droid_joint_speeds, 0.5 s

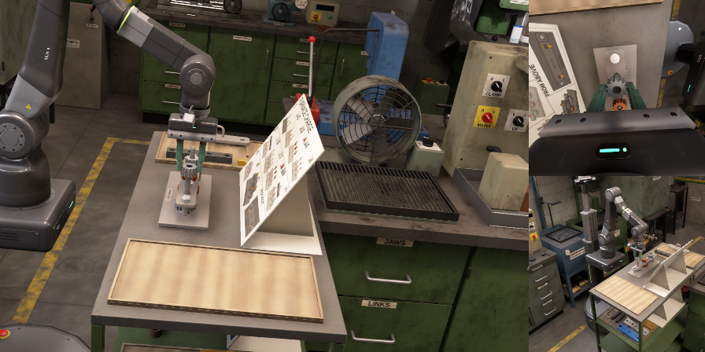R joints 2 23 93 0 64 88, 485 -80 142, 0 0 -100, -100 0 0, 38. Torso joints 480. Base. Camera 540 -1416 737, 9 91 -41, 99 -3 13

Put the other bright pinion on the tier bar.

[0.00, 0.08, 0.08, 0.00, -0.16, 0.00, 0.74, 0.000, 0.000, 0.000, 0.000]
